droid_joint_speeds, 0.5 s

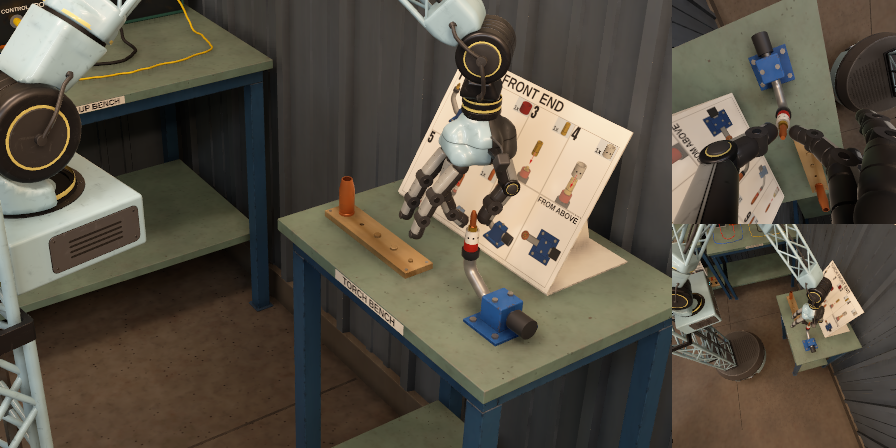R joints 2 43 -37 102 35 46 154, 646 -325 1026, 1 0 -100, -86 51 -1, 14, tips 0 -21 176, 30 101 173, 0 17 178, -30 101 174. Torso joints 617. Base. Camera -516 -1256 1880, 59 63 -51, 74 -68 1

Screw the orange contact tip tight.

[0.24, -0.10, 0.35, -0.01, -0.35, -0.09, -1.29, 0.90, 0.000, 0.000, 0.000, 0.000, 0.028, -0.021, 0.000, 0.000, 0.000, 0.000, 0.029, -0.022, 0.000, 0.000, 0.000, 0.000]
